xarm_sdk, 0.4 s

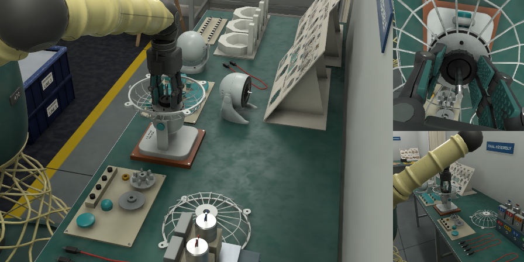R 603 72 161, 1 0 -100, 96 -28 1, 44. Base. Camera 858 -1042 844, -13 81 -57, 99 15 -1
arm.set_servo_cartesian([603.4, 72.0, 161.5, 179.6, -0.4, 73.7])
arm.set_gripper_position(333)
base.move(0.0, 0.0, 0.0)

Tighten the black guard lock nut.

arm.set_servo_cartesian([603.7, 71.8, 161.3, 179.7, -0.4, 63.8])
arm.set_gripper_position(261)
